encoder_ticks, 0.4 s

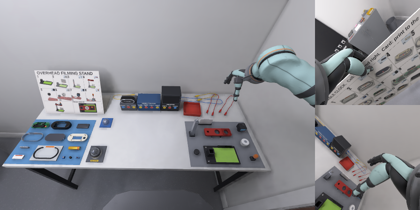R joints 42 69 -31 116 84 -94 76, 475 -293 1216, 0 0 -100, 100 0 0, 81, tips 13 -10 103, 18 89 104, 3 89 105. L joints -53 6 64 112 54 -72 47, -132 630 1021, 0 -1 -100, 0 -100 1, 0, tips 15 -38 103, 19 -47 104, 5 -48 104. Torso joints 459. Base. Head 0 49. Camera 67 0 1589, 66 0 -75, 0 -100 0
2525,2837,1693,3364,3004,981,2917,81,13,-10,103,18,89,104,3,89,105,1445,2117,2781,3317,2665,1232,2580,0,15,-38,103,19,-47,104,5,-48,104,459,0,0,2048,2048,2603

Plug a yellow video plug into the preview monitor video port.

2524,2837,1693,3364,3004,981,2916,81,13,-10,103,18,89,104,3,89,105,1446,2119,2781,3319,2665,1229,2583,0,18,-62,90,16,-29,94,4,-39,100,459,0,0,2048,2048,2603
